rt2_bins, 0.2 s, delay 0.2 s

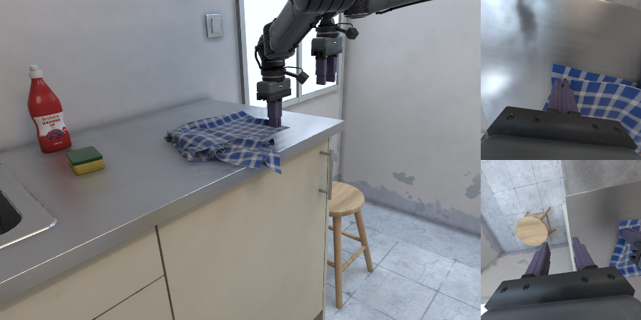R 270 -160 1022, 0 0 -100, 3 100 0, 44. L 324 31 925, 0 0 -100, 4 100 0, 2. Base. Camera -259 786 1203, 65 -66 -38, -73 -68 -7

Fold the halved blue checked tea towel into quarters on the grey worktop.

0 129 138 126 128 128 128 134 131 130 140 129 127 129 252 128 128 128
